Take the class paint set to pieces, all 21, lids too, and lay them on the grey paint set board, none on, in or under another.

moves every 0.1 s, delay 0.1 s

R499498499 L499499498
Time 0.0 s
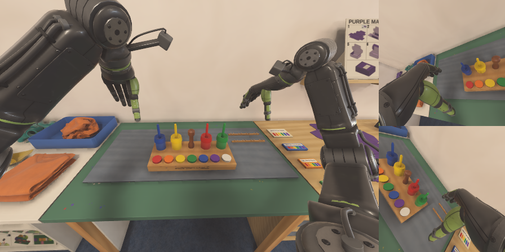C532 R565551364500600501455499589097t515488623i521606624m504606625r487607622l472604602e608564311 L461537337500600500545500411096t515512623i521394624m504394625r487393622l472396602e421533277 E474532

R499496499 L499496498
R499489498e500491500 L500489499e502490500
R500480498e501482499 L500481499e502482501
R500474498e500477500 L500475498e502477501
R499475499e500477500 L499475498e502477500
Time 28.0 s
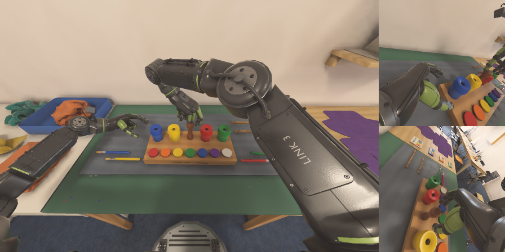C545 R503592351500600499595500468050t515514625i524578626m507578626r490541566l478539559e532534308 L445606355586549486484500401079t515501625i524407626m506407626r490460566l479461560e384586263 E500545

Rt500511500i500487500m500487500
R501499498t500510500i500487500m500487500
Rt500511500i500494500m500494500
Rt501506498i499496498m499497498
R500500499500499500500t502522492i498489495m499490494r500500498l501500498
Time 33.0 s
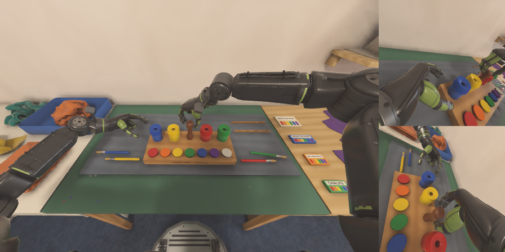C545 R503594351500600500425500566046t515517624i524577625m506577625r490541565l478539558e590530305 L444606355586549486484500401079t515501625i524407626m506407626r490460566l479461560e383586263 E500545

R501499499500537500500r500499501e490504506
R501499500499540500500e484511510
R501499500499547500500
R500500499500553499500
R499498499500556499500
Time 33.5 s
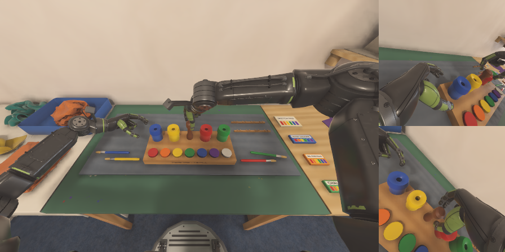C545 R503594351500600500496500600046t515517624i524577625m506577625r490540566l479540559e578531310 L444606355586549486484500401079t515501625i524407626m506407626r490460566l479461560e383586263 E500545

R500499499500556499500e448497509
R501500498499555499500e446498506
R502499498499555499500e448500503
R501499498499556499500e453514503
R501499498499556499500e458529504
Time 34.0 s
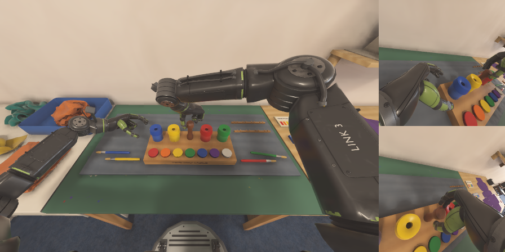C545 R504594352500600500584500554046t515517624i524577625m506577625r490540566l479540559e553532312 L444606355586549486484500401079t515501625i524407626m506407626r490460566l479461560e384586263 E500545

R501501498499555499500e459524500
R502501498499552499500e459504493
R501500498499544499500e462495489
R501498498500532500500e470496492
R501498499500516500500
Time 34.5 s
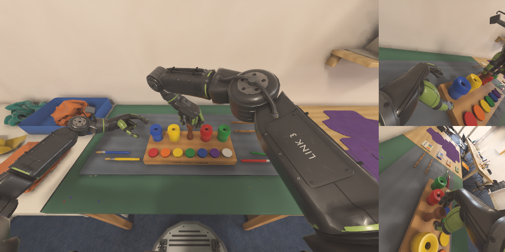C545 R504594351500600499596500471046t515517624i524577625m506577625r490540566l479540559e535536309 L445606355586549486484500401079t515501625i524407626m506407626r490460566l479461560e384586263 E500545

hold
R501500498500500500500
R501499498
hold
hold
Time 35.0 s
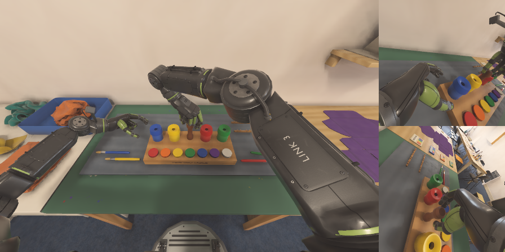C545 R504594351500600500595500467046t515517624i524577625m506577625r490540566l479540559e533536309 L444606355586549486484500401079t515501625i524407626m506407626r490460566l479461560e384586263 E500545

Rt500503500i500497500m500496500
Rt500512500i500489500m500488500
Ri500489500m500488500
Rt500509500i500491500m500494499
Rt500499500i499500500m500498499
Rt500504499i499499500m500496499
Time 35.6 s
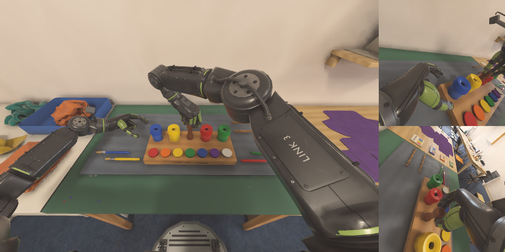C545 R504594351500600500595500468030t515524625i524568625m506568626r490540566l479540559e533536309 L444606355586549486484500401079t515501625i524407626m506407626r490460566l479461560e384586263 E500545

Rt500510497i499497499m500494498r500500497l500500498
Rt501514497i499494499m500493498
Rr500500497l501500497
R501499499500492500500i499494498m500492497r500500497
R501499498500481500500r500500497l501501498e512497502
R502499498500466501500r500500497l500500498e526499507
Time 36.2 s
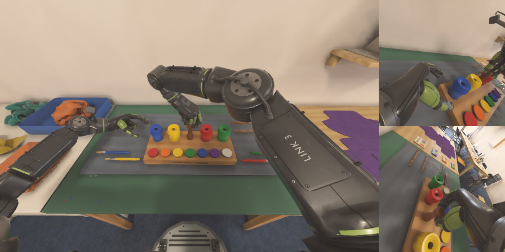C545 R504594351501600499597499476028t516525624i523568625m506567626r490540562l479540556e534535309 L444606355586549486484500401079t515501625i524407626m506407626r490460566l479461560e384586263 E500545

R502499499500452501500e538506510
R501498500501446501500t499513497m500493498r500501497l500500498e541503508
R500498500501445501500
R500498500501445501500e541486499
R500498499501445501500i500494499r499501498l500501498
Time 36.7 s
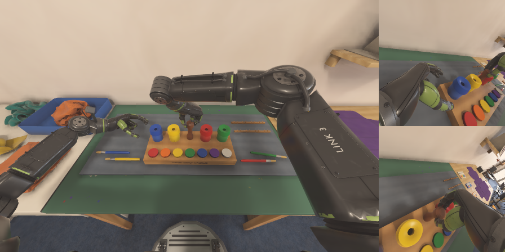C545 R503594352501600500571500570028t515525624i523567625m506567626r490541558l479540553e558533313 L444606355586549486484500401079t515501625i524407626m506407626r490460566l479461560e383586263 E500545

R501498499500445501500
R501498499500444501500
R500498499500444501500r500502499l500501499
R500498499500445501500
R501498499501450501500e535510490
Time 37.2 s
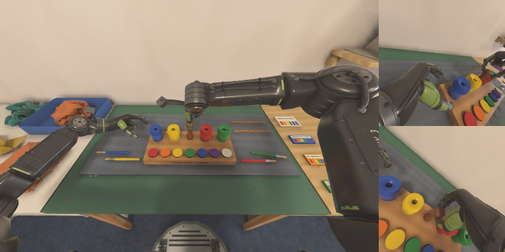C545 R503594351501600499476501597028t515525624i524567625m506567626r490543556l478542551e583535309 L444606355586549486484500401079t515501625i524407626m506407626r490460566l479461560e383586263 E500545

R501498499501456501500e524498490
R500498499500459501500e515494492
R500498499500461501500
R501498499500463501500
R501498499500463501500
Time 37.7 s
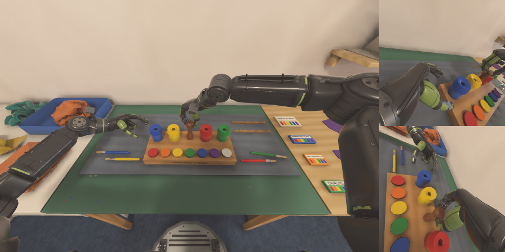C545 R503594351501600500416501554027t515525624i524567625m506567626r490543555l478542550e592538306 L444606355586549486484500401079t515501625i524407626m506407626r490460566l479461560e383586263 E500545

R501498499500461501500
R501498499501459501500
R501499499501456501500
R501499499500450500500e463515514 Le501501502
R501499498500445500500
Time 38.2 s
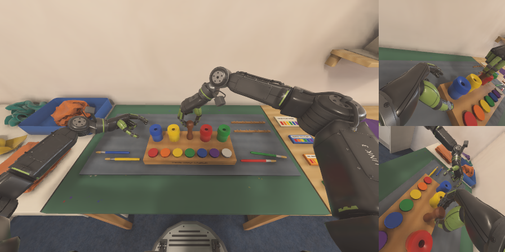C545 R503594351500600500403500477027t515525624i524567625m506567626r490543555l478542550e582550312 L444606355586550486484500401079t515501625i524407626m506407626r490460566l479461560e383586263 E500545

R501499498500444501500
R502500498500447501500
R502500498501454500500
R501500498501466499500
R502500498500483499500
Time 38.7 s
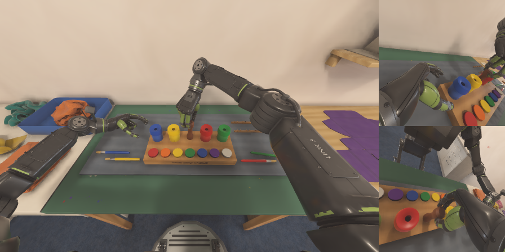C545 R503593351499600500451499413027t515525624i524567625m506567626r490543555l478542550e558552315 L444606355586549486484500401079t515501625i524407626m506407626r490460566l479461560e384586263 E500545

hold
R502500498501499499500
hold
hold
R502499498500503499500t501508498i499497499m500496498
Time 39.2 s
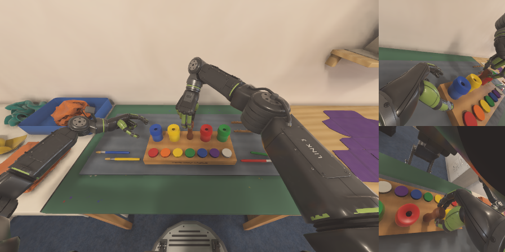C545 R503593351499600500459500409027t515525624i524567625m506567626r490543555l478542550e551551315 L444606355586549486484500401079t515501625i524407626m506407626r490460566l479461560e384586263 E500545

R502499498500507500500t500501500i500499500m500499500e508498501 Le501501501
R502499499500514500500t500498500i500502500m500502500
R502499499500523500500t501497500i500504500m500504500
R501499499501537500500t501493500i500508500m500509500r500499501l500499501
R501499500501549500500i500508500m500509500r500499502l501497503e560502493
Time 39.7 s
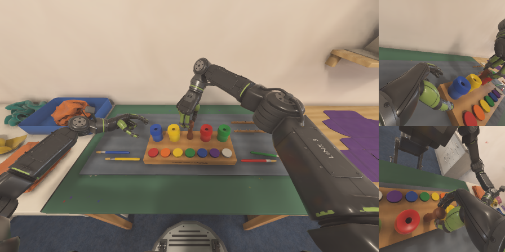C545 R503594351500600500429501429036t515521624i524571625m506572626r490543556l478542551e566552315 L444606355586549486484500401079t515501625i524407626m506407626r490460566l479461560e384586263 E500545

R502498499500555500500m500505500r500499505l500499504
R501498499500555500500r500499504l500499503e552489485
R500498499500550501500r500499506l501499505e540481485
R500497499500545501500r500499505l501499504e527474487
R500498499500541501500r500499505l501500504
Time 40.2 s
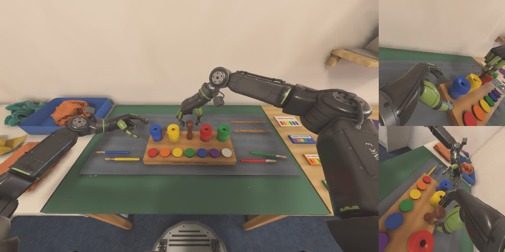C545 R503594351501600500401501516046t515516625i524577625m506577626r490541563l479539557e590544308 L444606355586549486484500401079t515501625i524407626m506407626r490460566l479461560e383586263 E500545

R500499499501538500500r500500502l500500502
R501499499500537500500r500500501e499467493
R500498498500536500500
R500498498500536500500e490484500
R500499499500537500500e491505506
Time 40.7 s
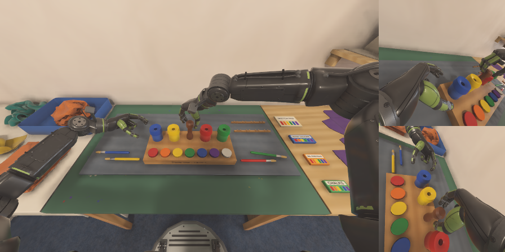C545 R503594351501600500434500575046t515516625i524577625m506577626r490540566l479539559e589530306 L444606355586549486484500401079t515501625i524407626m506407626r490460566l479461560e383586263 E500545

R501500500500540500500e484511510
R501499500500547500500
R500498499500553500500
R500498499500555499500
R500499498499556499500e448497509
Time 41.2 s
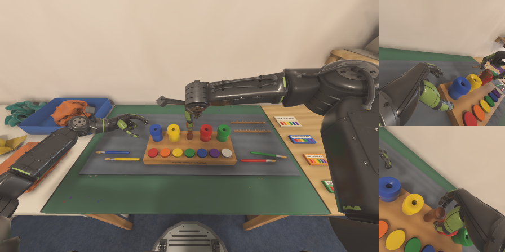C545 R503594352500600500516500599046t515516625i524577625m506577626r490540566l479539559e574531311 L444606355586549486484500401079t515501625i524407626m506407626r490460566l479461560e383586263 E500545

R501500498499556499500e446496505
R502500499499556499500
R501499499499555499500
R501499498499555499500e458528504
R501500497499555499500e458521500
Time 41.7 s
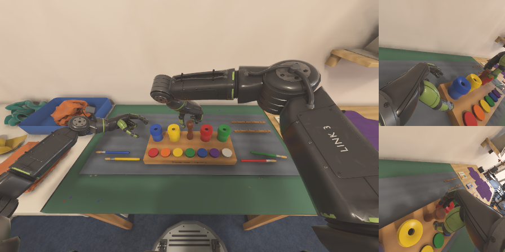C545 R503593352500600500593500536046t515516625i524577625m506577626r490540566l479539559e549536313 L444606355586549486484500401079t515501625i524407626m506407626r490460566l479461560e384586263 E500545

R502502497499552499500e459503493
R501500498499545499500e461494489
R501498498500533500500e469496492
R500497499501516500500
R501499499500504500500
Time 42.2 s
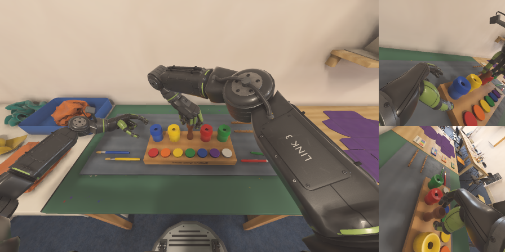C545 R504594351500600500595500467046t515516625i524577625m506577626r490540566l479539559e534535309 L445606355586549486484500401079t515501625i524407626m506407626r490460566l479461560e384586263 E500545

hold
hold
Rt500510500i500491500m500489499
Rt500512500i500488500m500487499
Rt500511500i500489500m500492500
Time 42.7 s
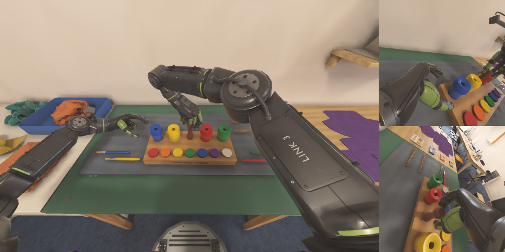C545 R503594351500600499594500467031t515524625i524569625m506569625r490540566l479539559e533536309 L444606355586549486484500401079t515501625i524407626m506407626r490460566l479461560e384586263 E500545

Rt500503499i499500500m500499499
Rt501508498i499499499m500497498r500500498l500501498
R501499499t501512496i499496498m500495497r500500497l501500497
R502499499500496500500t501511497r500500497l501501497
R502499498500487500500t501512497i499493499m499493498r500500497l501501498e508497501
R503499498500474501500r500500497l501500498e520497505
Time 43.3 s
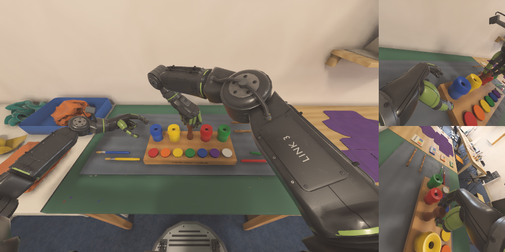C545 R503594351500600499595499470028t515526624i524569625m507568624r490540563l479539557e534536309 L444606355586549486484500401079t515501625i524407626m506407626r490460566l479461560e384586263 E500545

R502499499500459501500r500500497l500500498e532502508
R502498499501449501500m500495499r500500497l500500498e540508510
R501498500501445501500
R501498500501445501500t499513497r500501497l500501498e540487500
R500498499501445501500
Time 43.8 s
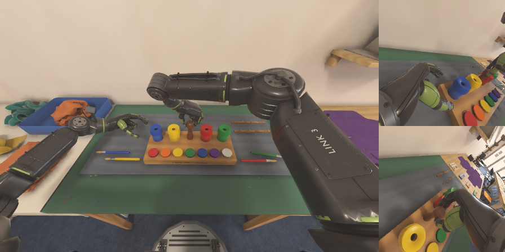C545 R504594351500600499584500554027t516525624i523568625m506567625r490540559l479540553e555533313 L444606355586549486484500401079t515501625i524407626m506407626r490460566l479461560e384586263 E500545

R500498499500445501500
R500497500500444501500r499501499l500501499
R501497499500444501500
R501498499501445501500
R500498499501447501500r500502499e542509489
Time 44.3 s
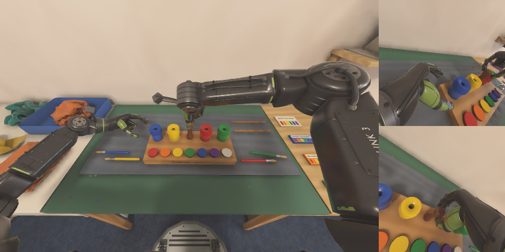C545 R504594351501600500496500600027t515526624i524568625m506567625r490542556l478542551e581534310 L444606355586549486484500401079t515501625i524407626m506407626r490460566l479461560e383586263 E500545

R500498499500453501500e530504490
R500498499500458501500e519495491
R500498499500460501500
R501498499500462501500
R501498499500463501500
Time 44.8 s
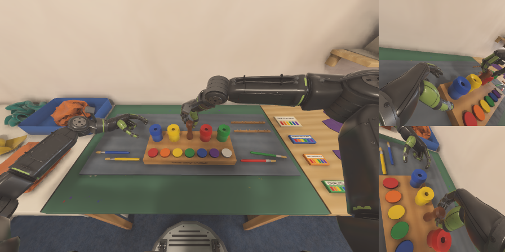C545 R503594351501600500429501570027t514526624i524568625m506567625r490543556l478542551e591535306 L444606355586549486484500401079t515501625i524407626m506407626r490460566l479461560e383586263 E500545

R501498498500461501500
R501498498500460501500e490524508
R501499498500458501500
R501499498501453501500
R501499498501448500500
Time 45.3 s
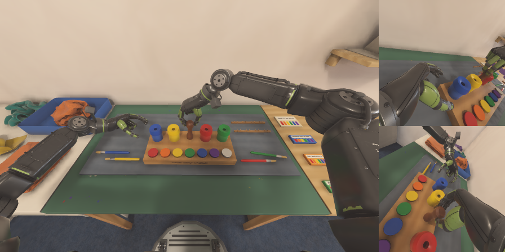C545 R503594351500600500400500496027t514526624i524568626m506567625r490543556l478542551e585550311 L444606355586549486484500401079t515501625i524407626m506407626r490460566l479461560e383586263 E500545

R501499498500445500500e444505515 Le501501500
R501499498500444501500
R502499497500450501500
R502500497500459500500
R502500497501474499500
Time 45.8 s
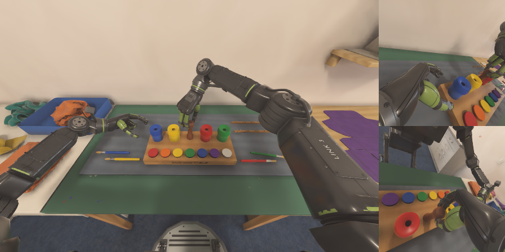C545 R503594351498600500440499420027t514526624i524568626m506567625r490543556l478542551e561551315 L444606355586549486484500401079t515501625i524407626m506407626r490460566l479461560e384586262 E500545

hold
hold
hold
R501499498500500500500
hold
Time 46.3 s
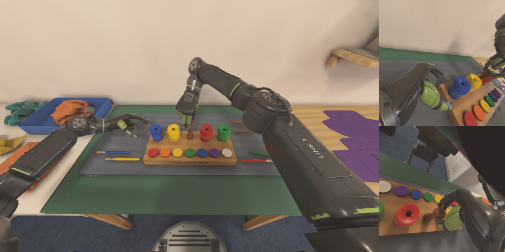C545 R503593351499600500459499409027t514525624i523567625m506566625r490543556l478542551e551551314 L444606355586549486484500401079t515501625i524407626m506407626r490460566l479461560e384586262 E500545

hold
hold
Rt501512497
R502499498501503499500t500506499i500498499m500498499
R502500498501508498500t500499500i500501500m500501500
R503500498500515498500t500498500i500503500m500503500
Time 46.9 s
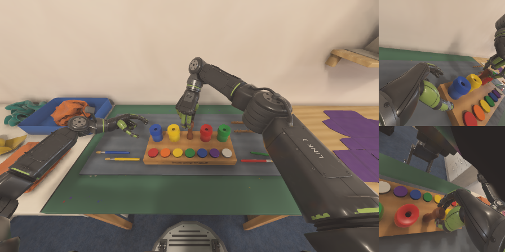C545 R503593351499600500455499411029t513523624i524567625m506567625r490543556l478542551e554551315 L444606355586549486484500401079t515501625i524407626m506407626r490460566l479461560e384586263 E500545

R503499499500523499500t501496500i500505500m500504500
R503499500501537499500t502493500i500508500m500509500r500498502l500499502
R502499500501550499500t501495500r500499504l501498503e560502494
R502499500500555500500i500504500r500498507l501497504
R502498499500555500500l500499505e553492485
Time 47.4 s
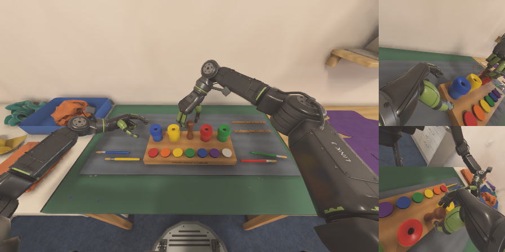C545 R503594351501600500407501463045t515517624i524576625m506576625r490542560l479540554e578552313 L444606355586549486484500401079t515501625i524407626m506407626r490460566l479461560e383586263 E500545

R501498499501550500500r500500503e540482486
R500498499501545501500r500500502l500500503
R500498499501542501500t500501500r500500502e519473489
R501499499500540501500
R501498499500538500500r500500502l501500501
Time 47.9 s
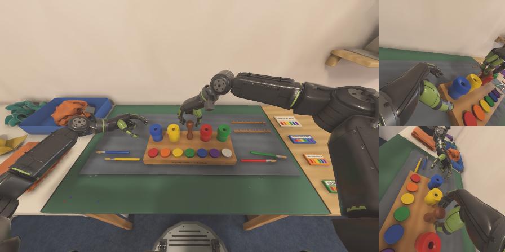C545 R503594351500600500410500544045t515517624i524577625m506576625r490541565l478539559e592540307 L444606355586549486484500401079t515501625i524407626m506407626r490460566l479461560e383586263 E500545

R501499498500537500500r500499501e495480498
R500499498500539500500e492497503
R500499499500541500500e488511508
R500499500500546500500
R500499500500551500500
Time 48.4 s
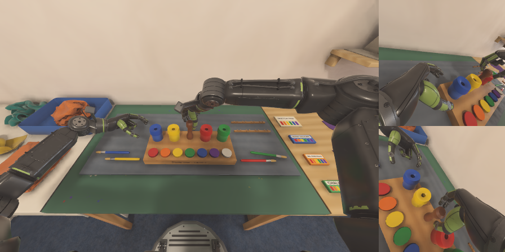C545 R503594351500600500465500594045t515517624i524577625m506576625r490540566l479539559e586537309 L444606355586549486484500401079t515501625i524407626m506407626r490460566l479461560e383586263 E500545

R500499499500554499500
R501499498499556499500e450494511
R501499498499556499500e446493508
R501499499499556499500e447497505
R501500498499556498500e449502502
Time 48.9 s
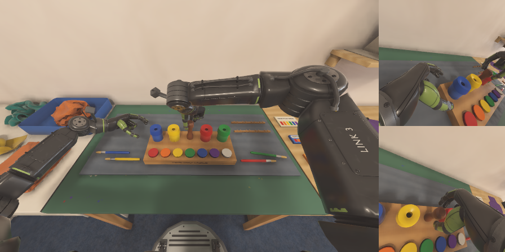C545 R503594352499600500562500579045t515517624i524577625m506576625r490540566l479539559e562534313 L444606355586549486484500401079t515501625i524407626m506407626r490460566l479461560e384586263 E500545

R502500498499556498500
R501499498499555499500
R501501497499555499500e457505494
R502501497499549499500e457493491
R501498498500541499500e464493489
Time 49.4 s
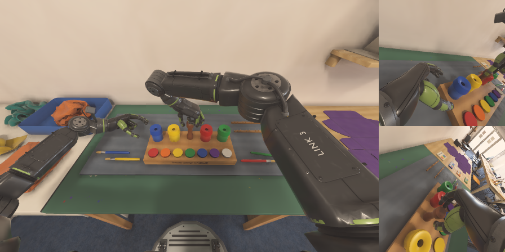C545 R504594351501600499600499490045t515517624i524577625m506576625r490540566l479539559e539537311 L444606355586549486484500401079t515501625i524407626m506407626r490460566l479461560e384586263 E500545

R500498499500526500500e476498491
hold
hold
R502499498500500500500
hold
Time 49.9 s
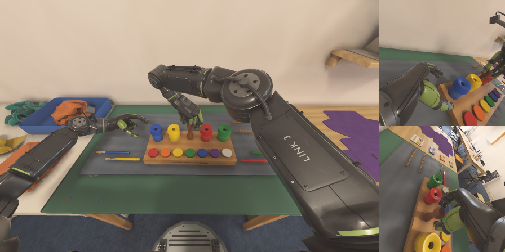C545 R504594351500600500595500467045t515517624i524577625m506576625r490540566l479539559e533536309 L445606355586549486484500401079t515501625i524407626m506407626r490460566l479461560e384586263 E500545

Rt500502500i500498500m501498500
R501499499t500512500i500488500m501488500
Rm500488500
Rt500502500i500499500m500499500
Rt501505498i499499499m500500499r500500499l500500499
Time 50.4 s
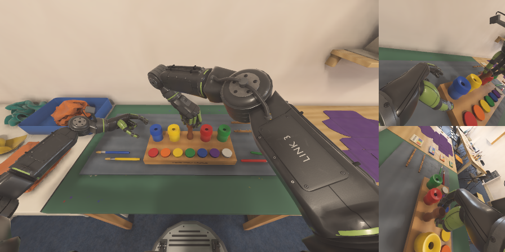C545 R504594351501600500594499467030t514524625i524569626m506568626r490540566l479539559e533536309 L444606355586549486484500401079t515501625i524407626m506407626r490460566l479461560e384586263 E500545

Rt501511497i499496498m500498498r500500497l500500497
Rt501513497i499494499m500495498
R502499499500492501500r500500497l501500497
R502498498500482501500i500494499m500496499r500500497e512496503
R502498498500468500500l501501498e524501506
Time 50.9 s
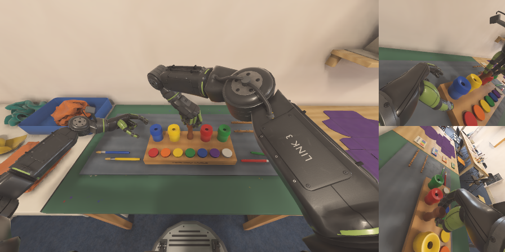C545 R504594351500600499597500475028t515526624i523569625m507567624r490540562l479539556e534535309 L445606355586549486484500401079t515501625i524407626m506407626r490460566l479461560e384586263 E500545

R502499499500454501500r500500497l500501498e535507510
R501498500501446501500l500500498e541504508
R501497500501445501500r500501497l500500498
R501497500501445501500e541486499
R501498500501445501500
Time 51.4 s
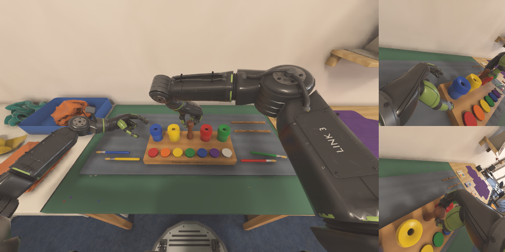C545 R504594351501600500573500568028t515526624i524569625m507567624r490541558l479540553e557533313 L444606355586549486484500401079t515501625i524407626m506407626r490460566l479461560e384586263 E500545

R501497500501445501500r499501499l500501499
R500497500500444501500
R500497499500444501500
R501497499500445501500r500501499l500501499
R501498499501449501500e539510489
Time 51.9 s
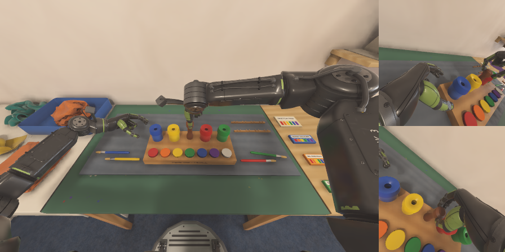C545 R503594351501600500478501598027t515526624i524568625m506567624r490542557l478541551e583535309 L444606355586549486484500401079t515501625i524407626m506407626r490460566l479461560e383586263 E500545

R500498499501455501500e525499490
R500498499500459501500e515494492
R500498499500462501500
R501498499500463501500
R501498499500462501500
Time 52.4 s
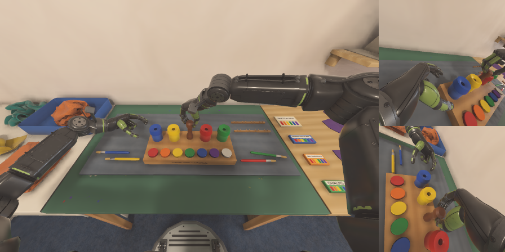C545 R503594351501600500417500555027t515526624i524568625m506567624r490542556l478542551e592538306 L444606355586549486484500401079t515501625i524407626m506407626r490460566l479461560e383586263 E500545

R501498499500461501500
R501498499500459501500
R501498498500457500500e478520511
R501499498500451500500
R501499498500446501500
